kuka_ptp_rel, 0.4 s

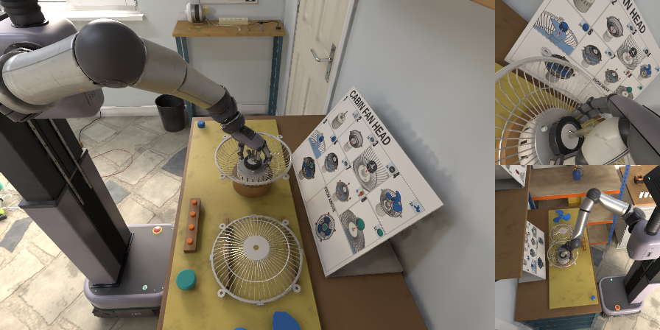R joints 118 24 39 106 64 57 -65, 535 -100 112, 0 0 -100, 91 -42 0, 57, tips 12 4 105, 20 73 105, 5 75 105, -8 34 55. Torso joints 846. Base. Camera 484 -657 630, 4 72 -69, 100 -5 1

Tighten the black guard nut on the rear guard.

PTP_REL {A1 4.56, A2 4.84, A3 -7.94, A4 -0.44, A5 -1.83, A6 -27.83, A7 -30.96}
GRIP(56.9)
SET_torso({t1 -2.2})
